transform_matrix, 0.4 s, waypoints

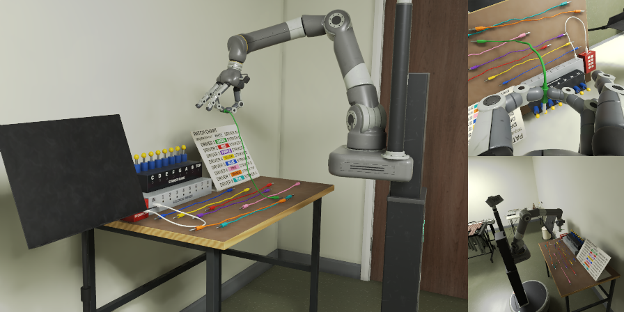R 625 -13 380, 14 24 -96, 51 81 28, 5, tips 0 -17 156, 30 94 177, 0 11 159, -30 106 172. Base. Camera -202 1986 545, 36 -92 -16, -93 -37 1
matrix: -0.849 0.508 0.145 0.625 0.528 0.814 0.244 -0.013 0.006 0.284 -0.959 0.380; gripper: 0.005; thumb: 0.000 -0.017 0.156; index: 0.030 0.094 0.177; middle: 0.000 0.011 0.159; ring: -0.030 0.106 0.172
base: 0.000 0.000 0.000

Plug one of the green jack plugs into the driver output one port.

matrix: -0.898 0.406 0.168 0.675 0.439 0.835 0.332 0.085 -0.006 0.372 -0.928 0.285; gripper: 0.000; thumb: 0.000 -0.002 0.147; middle: 0.000 -0.014 0.142; ring: -0.030 0.108 0.171
